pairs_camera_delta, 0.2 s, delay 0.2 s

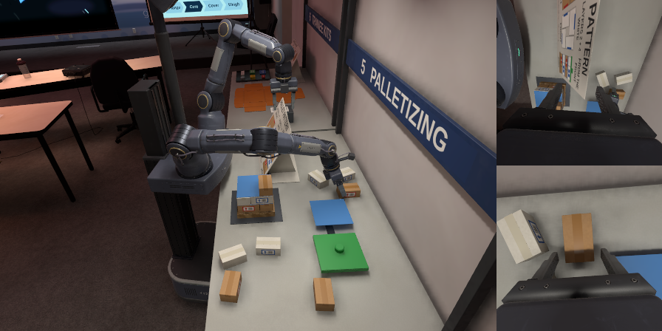R 411 96 1358, 44 73 52, 3 56 -83, 82. L 156 -260 1342, 7 82 56, 100 -7 -3, 66. Base. Camera 919, -7 -82 -57

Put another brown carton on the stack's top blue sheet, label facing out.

R: position x=+8 y=+13 z=+8 rotation rx=-0.1 ry=+0.0 rz=-0.1 grip=-38 | L: position x=+0 y=+0 z=+0 | base forward=+0 left=+0 turn_left=+0.0
